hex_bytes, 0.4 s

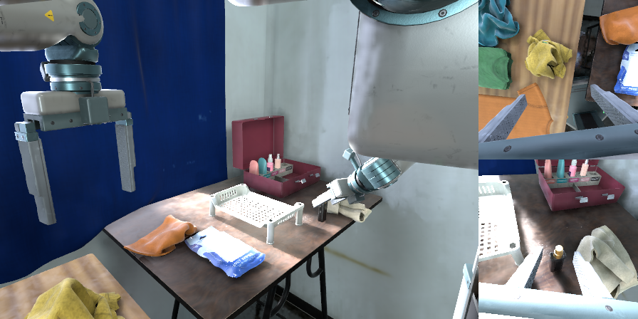R 286 390 877, -29 64 71, 93 2 36, 61. L -233 184 425, 0 100 0, 49 0 87, 128. Base. Camera 461, 0 27 96, 100 -1 0

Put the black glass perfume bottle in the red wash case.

8037F87FB7C979A80E8FD800800800800800800000800800800
